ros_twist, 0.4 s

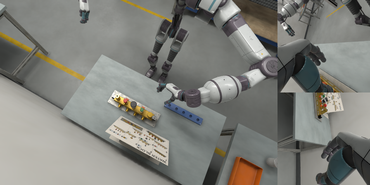R 416 -595 268, 40 -29 -87, 58 82 -1, 48, tips 22 24 153, 30 92 155, 6 92 154. L 580 253 210, 42 -26 -87, 53 84 1, 75, tips 21 -11 153, 34 -106 154, 9 -106 154. Camera 925 260 1219, -26 -15 -95, -56 83 2

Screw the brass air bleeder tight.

right_twist: {linear: {x: 0.000, y: 0.000, z: 0.000}, angular: {x: 0.00, y: 0.00, z: 0.00}}
right_gripper: {position: 0.048}
right_thumb: {thumb_x: 0.000, thumb_y: 0.000, thumb_z: 0.000}
right_index: {index_x: 0.000, index_y: 0.000, index_z: 0.000}
right_middle: {middle_x: 0.000, middle_y: 0.000, middle_z: 0.000}
left_twist: {linear: {x: -0.006, y: 0.013, z: -0.004}, angular: {x: -0.02, y: -0.01, z: 0.06}}
left_gripper: {position: 0.075}
left_thumb: {thumb_x: 0.000, thumb_y: 0.000, thumb_z: 0.000}
left_index: {index_x: 0.000, index_y: 0.000, index_z: 0.000}
left_middle: {middle_x: 0.000, middle_y: 0.000, middle_z: 0.000}
